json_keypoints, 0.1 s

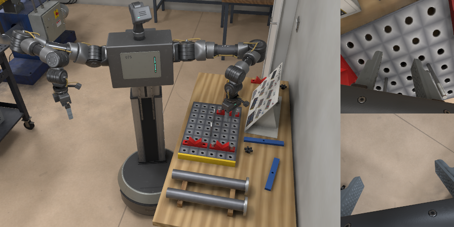R 378 -380 1173, 0 0 -100, 90 45 -1, 110. L 312 481 1002, 0 0 -100, 62 -78 0, 45. Base. Camera 1737 108 2238, -77 2 -64, 5 100 -3
{"right": {"points": [378.1, -379.8, 1292.6, 319.4, -409.2, 1173.0, 435.7, -351.2, 1172.3]}, "left": {"points": [312.0, 481.9, 1121.6, 332.3, 455.7, 1001.7, 291.8, 507.0, 1001.4]}, "base": [0.0, 0.0, 0.000]}

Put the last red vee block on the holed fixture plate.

{"right": {"points": [377.9, -381.7, 1292.1, 319.3, -410.8, 1172.3, 435.7, -352.9, 1171.9]}, "left": {"points": [312.0, 480.2, 1122.4, 332.4, 454.3, 1002.4, 291.8, 505.7, 1002.3]}, "base": [-55.4, -2.9, 0.115]}
